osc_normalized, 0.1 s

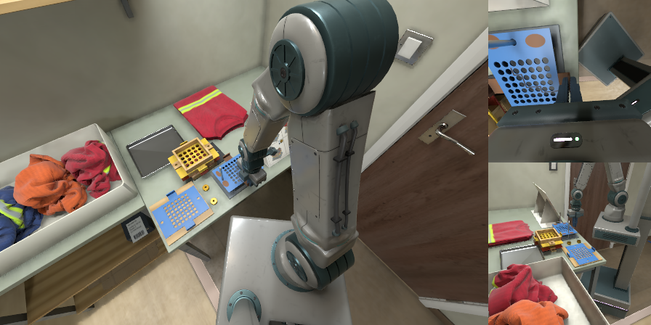R 317 163 55, 0 0 -100, -72 -69 0, 3. Base. Head 6 57. Camera -7 157 703, 54 5 -84, 10 -100 0

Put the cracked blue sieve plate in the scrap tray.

[0.001, 0.000, 0.031, 0.000, 0.000, 0.000, 1.00, 0.000, 0.000, 0.000, 0.000, 0.000]
